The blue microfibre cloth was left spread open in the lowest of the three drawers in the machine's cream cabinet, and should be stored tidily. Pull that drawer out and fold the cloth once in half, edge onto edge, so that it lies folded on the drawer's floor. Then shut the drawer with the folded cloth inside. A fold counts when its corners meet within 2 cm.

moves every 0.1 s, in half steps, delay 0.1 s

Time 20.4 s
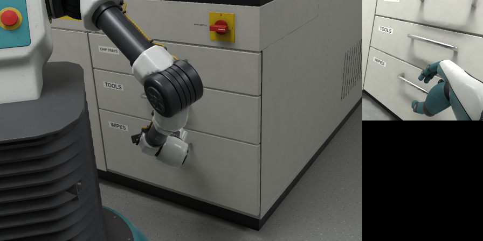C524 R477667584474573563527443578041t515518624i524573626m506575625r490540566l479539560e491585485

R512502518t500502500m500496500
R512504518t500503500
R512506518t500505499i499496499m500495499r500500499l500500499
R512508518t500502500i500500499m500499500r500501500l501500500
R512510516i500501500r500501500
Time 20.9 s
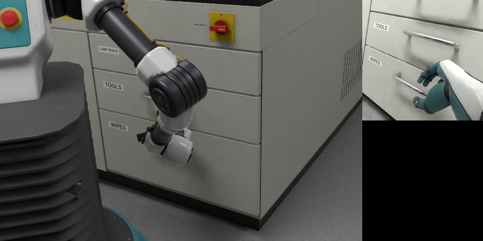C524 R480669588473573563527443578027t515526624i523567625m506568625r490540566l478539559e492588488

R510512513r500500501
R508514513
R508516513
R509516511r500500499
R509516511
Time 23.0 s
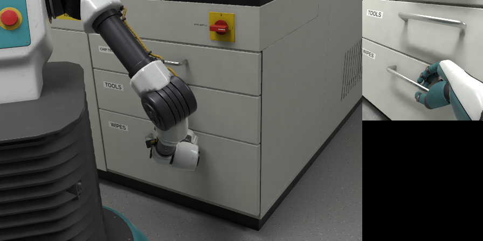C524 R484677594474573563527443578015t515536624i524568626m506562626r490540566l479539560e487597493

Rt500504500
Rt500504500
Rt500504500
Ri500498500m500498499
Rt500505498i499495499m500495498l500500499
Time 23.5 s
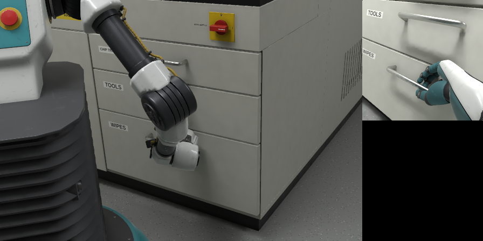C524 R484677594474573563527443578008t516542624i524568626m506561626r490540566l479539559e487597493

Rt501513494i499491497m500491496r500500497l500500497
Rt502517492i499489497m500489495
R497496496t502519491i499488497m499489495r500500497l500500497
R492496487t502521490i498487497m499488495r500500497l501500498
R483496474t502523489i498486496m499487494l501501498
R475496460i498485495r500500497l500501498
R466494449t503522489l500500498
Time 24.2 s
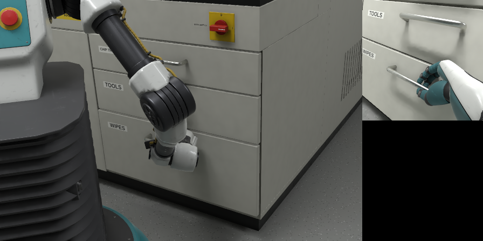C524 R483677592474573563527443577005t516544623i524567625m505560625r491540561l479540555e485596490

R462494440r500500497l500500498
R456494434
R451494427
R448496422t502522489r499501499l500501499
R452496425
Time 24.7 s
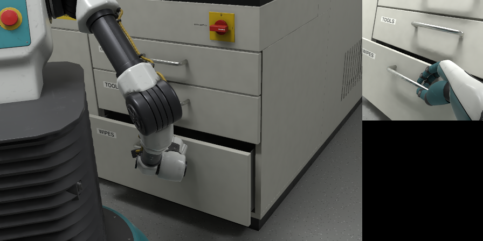C524 R473677578474573563527443577004t516544623i524567625m505559625r491540558l479540552e475594479

R455494431
R460494438r500501499l500501499
R465496445
R472496456
R478494465i498486496m500489494r500502499
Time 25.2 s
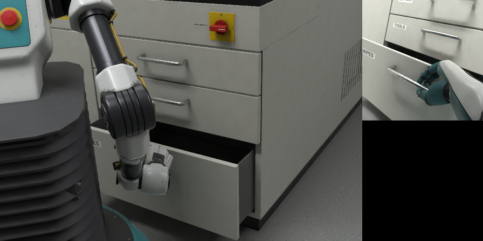C524 R463677564474573563527443577004t516544623i524566625m505559625r490541557l478542551e464591471

R487494478
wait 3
Rt501511495i499493498m500494497
Rt500501500i500499500m500499500
Rt500498500i500502500m500502500
Rt500496500i500504500m500504500
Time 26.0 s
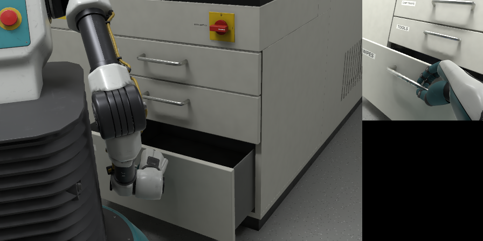C524 R461677560474573563527443578008t516541624i524568625m506561626r490543556l478542551e462590470

R498496498t500486500i500509500m500509499r500499502l500499501
Rt500484500i500508500m500509499r500497503l501497503
Rt499488501i500502500m501505500r500499505l500499504
Ri500495500r500499504l500499503
R503488492i500493500
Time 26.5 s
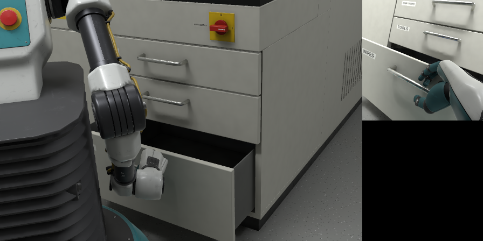C524 R461677560474573563526443578032t515525624i524574625m506570625r490541561l478540555e462590470

R509470477m500499500r500500502l500500503
R516452468498494502500r500500502
R520444470496484503500r500500502l500500503
R522446487495472505500r500500502
R522450501495464507500r500500502l501500501
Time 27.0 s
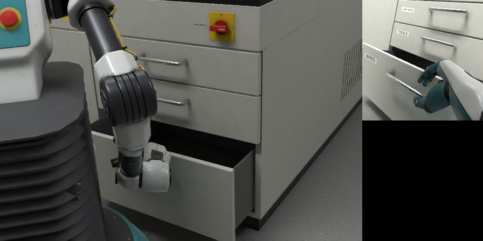C524 R464668555467574558520445581029t515525625i524569625m506569625r490541564l478540558e473579467

R524454513493462509500r500500502l501500501
R528456520492460511500
R533460529494460511500
R539462538497460510500
R543468544495460507500
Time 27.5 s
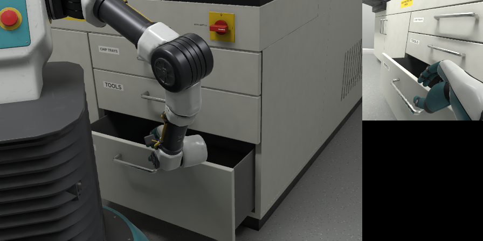C524 R471658560444573539496450587029t515525625i524569625m506569625r490541566l479539559e500567483

R546476549492460503500
R546486550490460497500
R544496550489462490500
R539504543490464485500
R532512535491468479500
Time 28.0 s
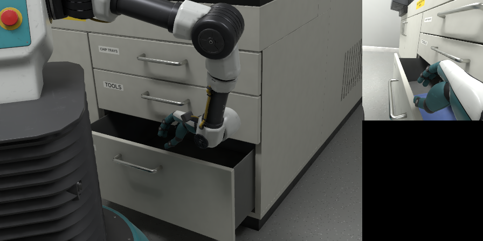C524 R481656570438577513467459585029t515525625i524569625m506569625r490541566l479539559e517561509

R525520524491470475500
R516526514492472471500
R509530505494472467500
R502532498497474465500
R499532494499474466500
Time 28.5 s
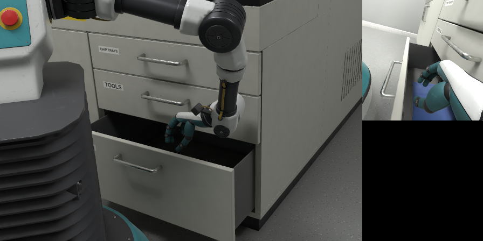C524 R486664573457590495439475575029t515525625i524569625m506569625r490541566l479539559e519561517

R497532492503476466500
R490528481504478468500
R478522465504482472500
R466514449503486480500
R458504438
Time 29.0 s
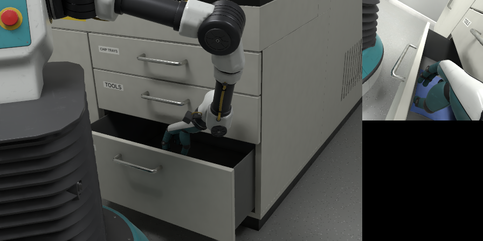C524 R484672567482598492423491564029t515525625i523569625m506569625r490541566l479539559e518562515

R453498429
R455494429
R460494438
R467494447i502500500
R471494458
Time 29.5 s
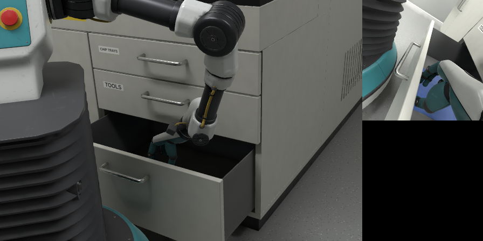C524 R474672553483598492423492563029t515525625i523569625m506569625r490541566l479539559e515560505

R478494465
R485494476i501499500
hold
hold
R498496498
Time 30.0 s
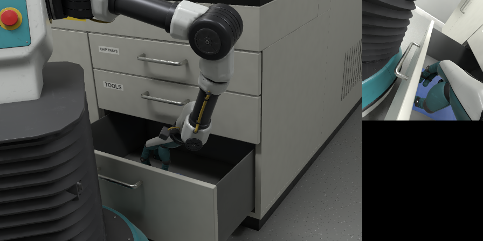C524 R471672548483598492423492563029t515525625i524570625m506569625r490541566l479539559e514560501

hold
Ri500498500
R502496500
R510500515501502504500
R522506535503504508500i500499500
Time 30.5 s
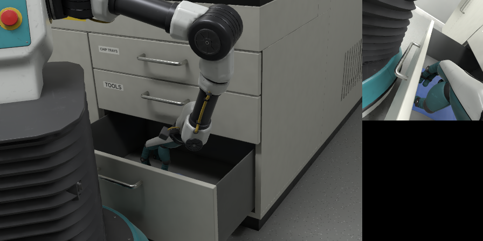C524 R471673549482598492423491563029t515525625i524568626m506569625r490541566l479539559e514561501

R533506557503508508500
R538504566503510504500i500501500
R541500574502512502500
R543500574502514500500
R543498572502512500500
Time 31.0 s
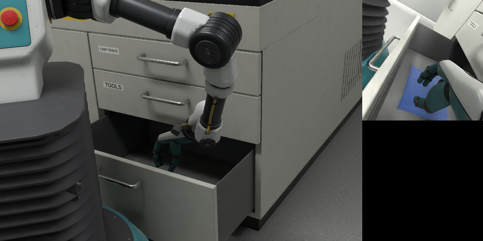C524 R480674565477597495429487569029t515525625i524569626m506569625r490541566l479539559e514567507

R538498564502512500500
R531496555502510500500
R525494542502510498500
R515494524
R507496509
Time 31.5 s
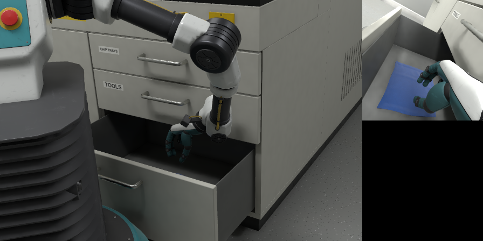C524 R487674577477597498435486574029t515525625i524569626m506569625r490541566l479539559e514571512

hold
hold
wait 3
R500494498
hold
hold
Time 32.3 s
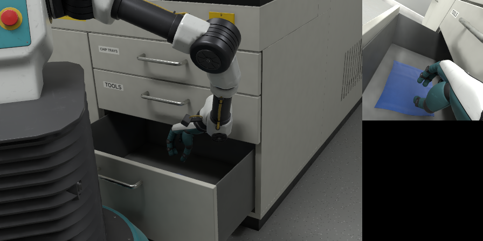C524 R488674578477597499435486574029t515525625i524569626m506569625r490541566l479539559e514571512

R498494498
hold
hold
R483506504504498501500t500491500i500508500m500508500
R466518510508496499500
R446532515510492499500t500493500
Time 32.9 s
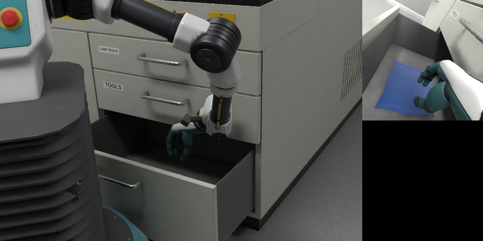C524 R486675578477597500434485574037t515521625i524573626m506573625r490541566l479539559e512575510

R435540518508490499500
R422550524506488499500
R416556527504486497500
R413558531503484496500
R411558531499484496500
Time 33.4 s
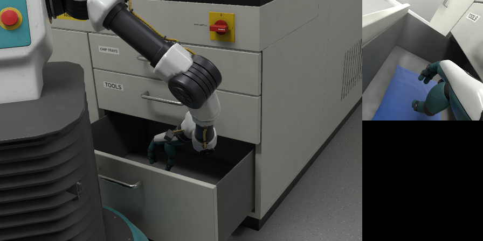C524 R469688583479598503427482566046t515516625i524577626m506577625r490541566l479539559e496597509

R411558532495484493500
R411558532493482491500
R413558535493482491500
R415556531491484491500
R424550526491486491500
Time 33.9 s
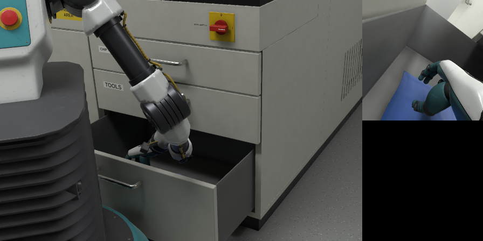C524 R448703591484599497418489556046t515516625i524577626m506577625r490541566l479539559e478614521

R433546521491488491500
R450544511
R465540503499496496500
R482526498
R492508499500500498500
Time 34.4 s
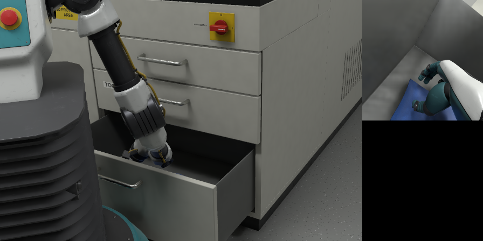C524 R435714594490599491414496550046t515516625i524577626m506577625r490541566l479539559e466620529

hold
hold
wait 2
R502498500
R504498503
hold
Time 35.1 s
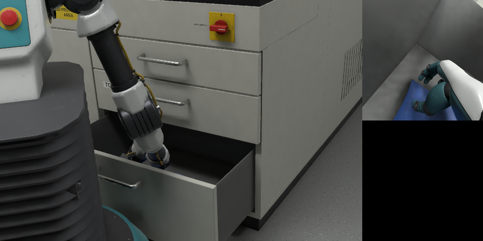C524 R435715595490599491414496551046t515516625i524577626m506577625r490541566l479539559e466620530

hold
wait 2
R498500498
R498506500
R496510499
R496510501
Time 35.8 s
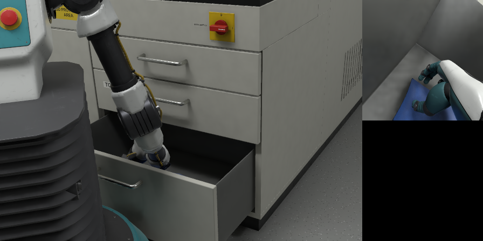C524 R435717595490599491414496551046t515516625i524577626m506577625r490541566l479539559e465620531

R496508499
R498508502
R500510498
R500510498
R500510498
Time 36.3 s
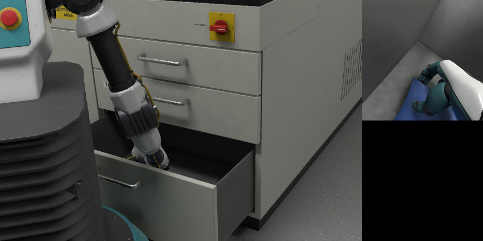C524 R434719595490599491414496551046t515516625i524577626m506577625r490541566l479539559e463620533

R500496498
hold
hold
hold
hold
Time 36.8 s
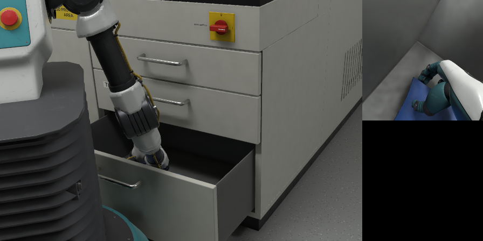C524 R435719595491599491414497551045t515516625i524577626m506577625r490541566l479539559e464620533

hold
Rt500506500i500494500m500495500
R503498496
R504498497t500506500i500494500m500495500
R507498495t500505500i500494500m500495500
R505500495t500505500i500494500m500495500
R505500495t500505500i500494500m500495500
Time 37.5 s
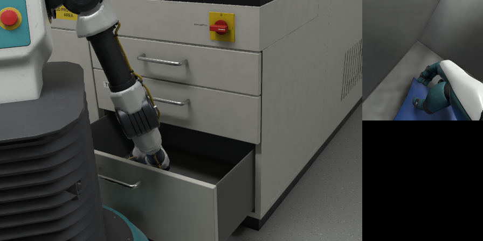C524 R435719594490599491414497551031t515523625i524568626m506570625r490541566l479539559e464620532

R507500495t500505500i499494500m500495500
R507502495t500506500i499494500m500495500
R507502495t500505500i500494500m500495500
R505500495t499505500i500494500m500495500
R505500495t499505500i500494500m500495500
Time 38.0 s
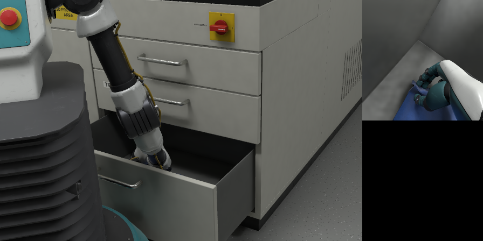C524 R437719594491599491414497551015t516530625i524559626m506562625r490541566l479539559e465620532

R505500495t499505500i500493500m500495500
R505500495t500505500i500493499m500495500
R507500495t500506500i500492498m500495500
R507502495t500506500m500494500
R507502495t500501499i499496499m500494499
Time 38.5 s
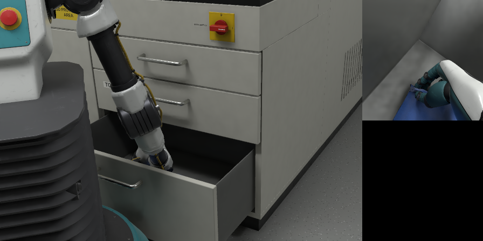C524 R438719593490599491414496551003t515536625i526553626m507556626r490541566l479539559e466620531

R507502493m500492499
R507502493t500510498i497494498m499495498
R507500493t501517495i497491497m499494496r500500498l500500498
R507500493t502524492i496489495m499492494r500500497
R507502495l501500497
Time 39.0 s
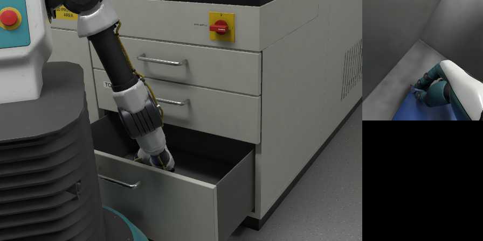C524 R440719592490599491414496551001t515537625i525552626m507554626r490541565l479540558e466619531

Rr500500497
Rr500500497l501501498
Rm498490495l500500498
Rr500500497l500500498
Rl500500498
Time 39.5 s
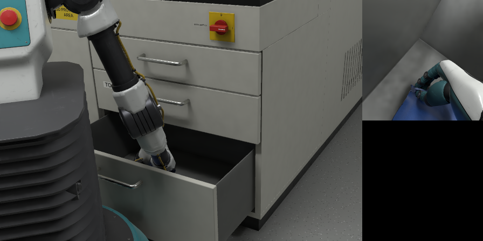C524 R440719591490599491414496551000t515538625i525553626m507555626r490541560l479540555e467619531

Rr500501497l500501498
R500496500l500501498
R507486505503502496500r499501498l500501498
R517474512505504493500r499501499
R528460520506506489500l500501499
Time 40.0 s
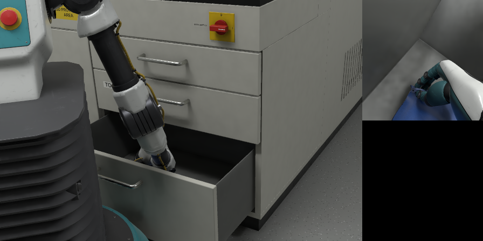C524 R441718592491599491414497551000t514538625i525553626m506554626r490542557l479541552e468619529

R531452524508506487500r500502499
R541450524510506487500
R551450523510506487500
R564454519510506487500
R571462512512506485500
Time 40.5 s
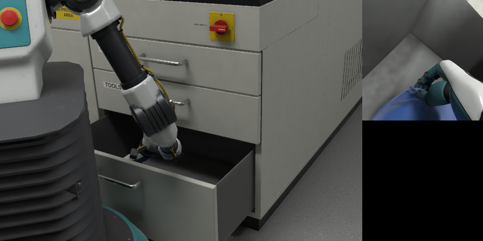C524 R451708598502600498417502556000t514538625i524552626m506554626r490543556l478542551e479614524

R576472502512506485500
R577478494512508485500
R573482485510508487500
R567488479508506489500
R557490477505504493500
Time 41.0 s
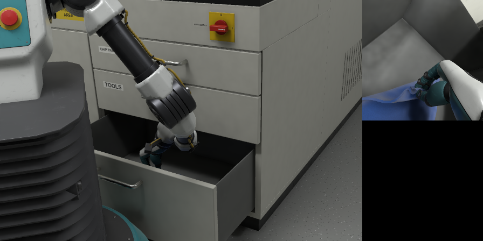C524 R469702597513599507421506561000t514538625i524552626m506554626r490543556l478542551e489606519

R549494478503504494500i497488496
R532494484501502496500
R515496492
R502496498500500498500
hold
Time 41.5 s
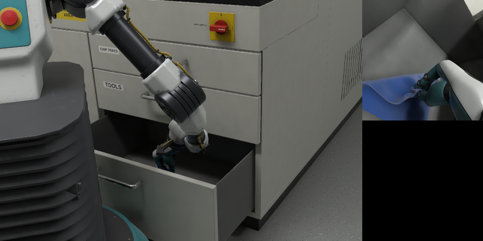C524 R478702594516598508422508562000t514538625i525551626m506554626r490543556l478542551e492603517

hold
hold
hold
hold
hold
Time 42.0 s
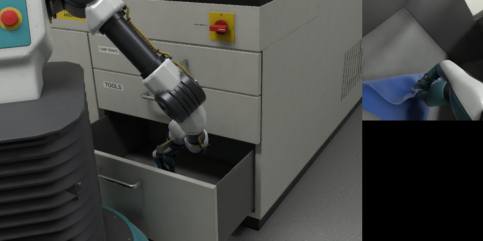C524 R478702594516598508422508562000t514538625i525551626m506554626r490543556l478542551e492603517

hold
hold
hold
hold
hold
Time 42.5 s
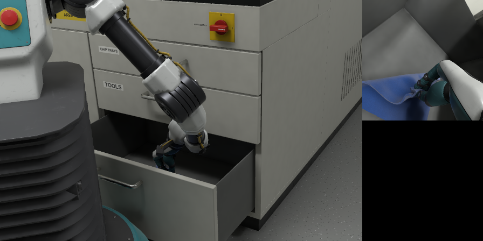C524 R478702594516598508422508562000t514538625i525551626m506554626r490543556l478542551e492603517

hold
R506494483496500499500
R515490466494500497500
R519488448490500497500
R514486443490500497500
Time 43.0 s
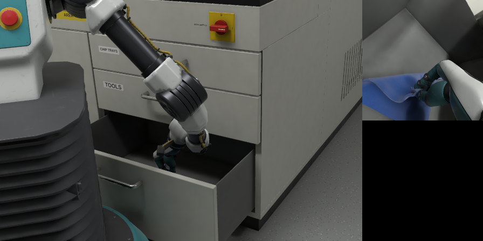C524 R480701590517598505422511562000t514538625i525550626m506554626r490543556l478542551e495600515

R506488440490498499500
R501488444492498499500
R499490449494500499500
R497490459496500499500
R495492475
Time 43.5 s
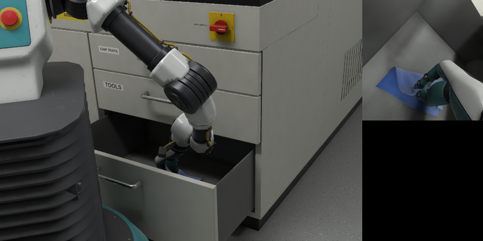C524 R481699577519598499422516561000t514538625i525550626m506554626r490543556l478542551e500593509

R498494488498500500500
hold
hold
hold
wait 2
R485500508496500501500
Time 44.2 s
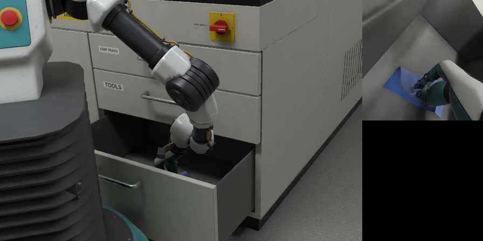C524 R481698574519598498422516561000t514538625i525550626m506554626r490543556l478542551e500592508

R469504518492500501500
R454508526490502503500
R450508528490502503500
R448508527492502503500
R450506526494502503500
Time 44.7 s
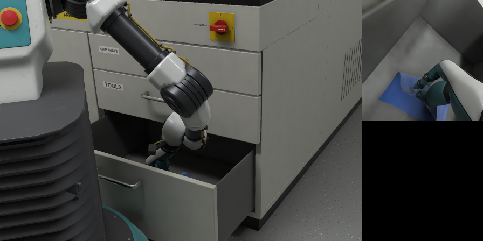C524 R471701580517598490422519560000t514538625i525550626m506554626r490543556l478542551e495599513

R457506520494502503500
R465504518
R478500511
hold
hold
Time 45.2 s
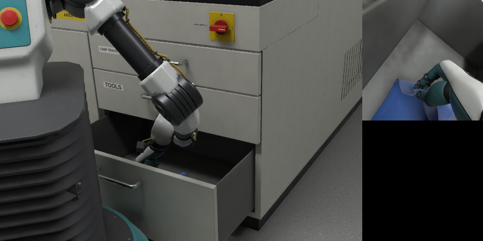C524 R464702583515598487423520560000t514538625i525550626m506554626r490543556l478542551e491604516

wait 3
R505504491496502499500
R510512483490504501500
R513520476486504500500
R514524474486504500500
R514530472486504500500
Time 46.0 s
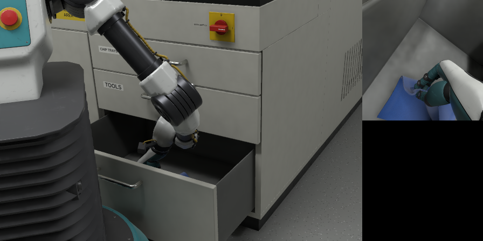C524 R466705580515597480424524560000t514538625i525550626m506554625r490543556l478542551e490605516

R512532473488506502500
R509534475488504502500
R505532478490504501500
R502526486492504501500
R502522488494502499500
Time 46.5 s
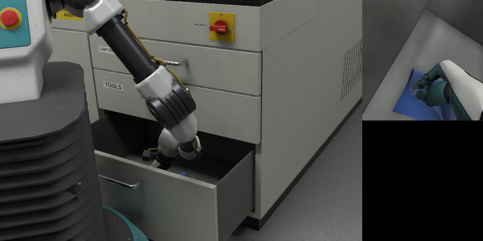C524 R468714574512595470426529560000t514538625i525550626m506554625r490543556l478542551e485609519

R501512494
R499504496498500500500
hold
hold
hold
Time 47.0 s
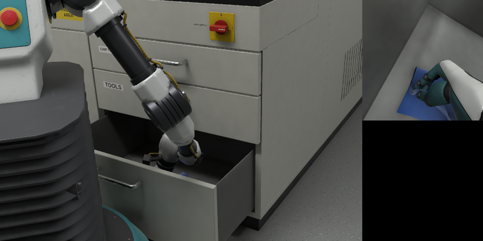C524 R468716572512594468426530560000t514538625i525550626m506554625r490543556l478542551e484610520

Rt503518493i496492497m500492496r500499501
Rt502508497i499503500m500500498r500498503l500499501
Rt501496499i499510500m500508500r500499505l501499504
Rt501492499i500513500m500510500r500499506l501498505
Rt502491500i499511498m500509501r500499504l500499504
Rt501494500i499508498r500500502
Rt500498500i500503500m500501500r500500502l500500502
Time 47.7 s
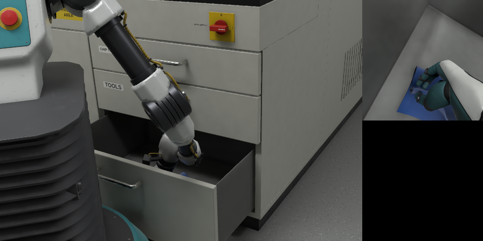C524 R468716572512594468426530560019t515530624i524563625m506564625r490541563l478540556e484610520

Ri500500501
Rt500502500i500502501r500499503l501499503
Rt500507499i500500499m500497499r500499501l501499501
R503494496t501511498i500498499m500495499r500500497l500500498
R509490493t501508498m500496499r500500497l501500497
